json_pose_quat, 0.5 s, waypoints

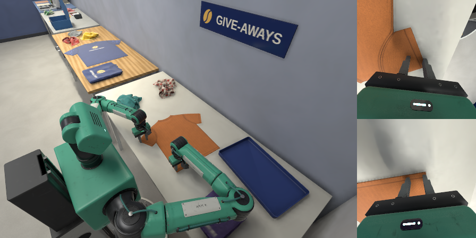R 429 -57 14, 0 0 -100, -99 10 0, 34. L 371 257 15, 0 0 -100, -99 10 0, 34. Base. Camera 71 -511 950, 45 57 -69, 79 -62 0
{"right": {"position": [0.429, -0.057, 0.014], "rotation": [0.002, -0.669, 0.743, 0.001], "gripper": 0.034}, "left": {"position": [0.371, 0.257, 0.015], "rotation": [0.000, 0.669, -0.743, 0.000], "gripper": 0.034}, "base": [0.000, 0.000, 0.000]}

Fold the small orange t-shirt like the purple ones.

{"right": {"position": [0.431, -0.056, 0.010], "rotation": [0.001, -0.669, 0.743, 0.001], "gripper": 0.030}, "left": {"position": [0.373, 0.256, 0.011], "rotation": [0.001, 0.670, -0.743, 0.000], "gripper": 0.029}}
